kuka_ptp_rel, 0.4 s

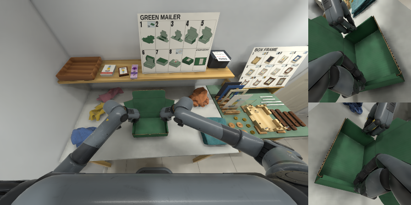R joints 21 48 -53 118 44 -59 -14, 449 -84 86, 7 -17 -98, 30 94 -14, 0, tips 16 43 123, 24 52 124, 6 49 122, -13 48 121. L joints 0 31 -29 120 36 -74 -32, 439 136 85, 6 17 -98, -38 92 14, 0, tips 16 -42 123, 24 -51 124, 6 -48 122, -13 -48 121. Torso joints 769. Base. Head 0 53. Camera 119 -1 716, 60 0 -80, 0 -100 0

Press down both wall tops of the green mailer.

R: PTP_REL {A1 1.15, A2 -1.22, A3 -1.02, A4 -1.10, A5 -1.15, A6 -2.34, A7 1.30}
L: PTP_REL {A1 1.57, A2 -0.26, A3 -1.05, A4 -1.22, A5 -0.87, A6 -1.82, A7 1.04}
L: SET_thumb({thumb_x -0.9, thumb_y 6.1, thumb_z 2.0})
L: SET_index({index_x 0.0, index_y -3.4, index_z 2.0})
L: SET_middle({middle_x 0.0, middle_y -2.0, middle_z 0.9})
